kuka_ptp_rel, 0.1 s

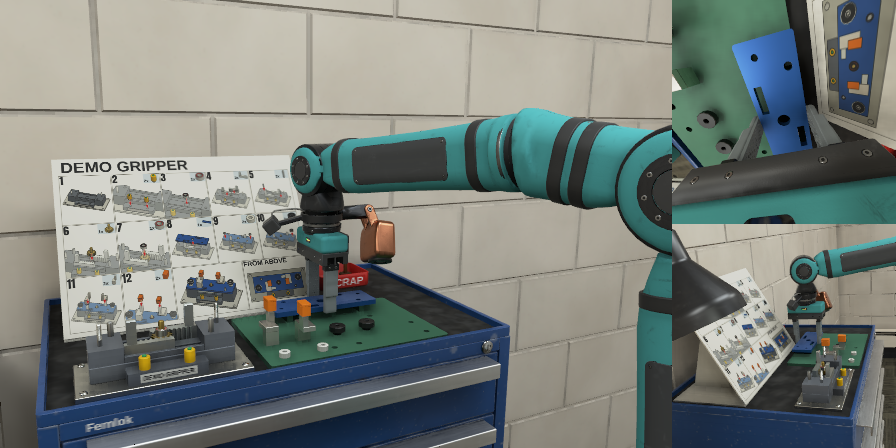R joints -6 -1 98 0 83 106, 640 56 22, -1 0 -100, 98 -19 -1, 60. Camera -133 594 323, 79 -58 -18, -59 -81 1

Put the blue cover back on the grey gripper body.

PTP_REL {A1 0.04, A2 0.01, A3 -0.32, A4 0.00, A5 0.31, A6 -0.04}
GRIP(49.5)
